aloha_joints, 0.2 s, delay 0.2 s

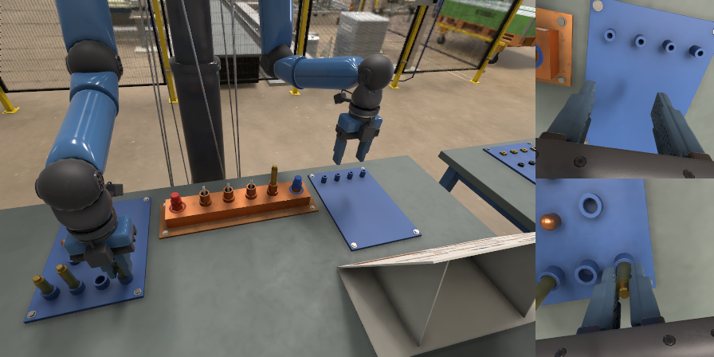R joints -2 23 62 0 -85 1, 570 -201 46, 0 0 -100, -1 100 0, 15. L joints 25 1 106 0 -107 -24, 407 366 124, 1 0 -100, -1 100 0, 60. Torso joints 845. Base. Camera 912 -15 539, -72 22 -65, 25 97 5
[0.433, 0.021, 1.849, 0.002, -1.864, -0.421, 0.64, -0.028, 0.406, 1.082, 0.002, -1.491, 0.017, 0.16, 0.845, 0.000, 0.000, 0.000]

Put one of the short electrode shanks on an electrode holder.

[0.434, 0.021, 1.849, 0.002, -1.864, -0.422, 0.64, -0.053, 0.370, 1.262, 0.001, -1.635, 0.042, 0.07, 0.845, 0.000, 0.000, 0.000]
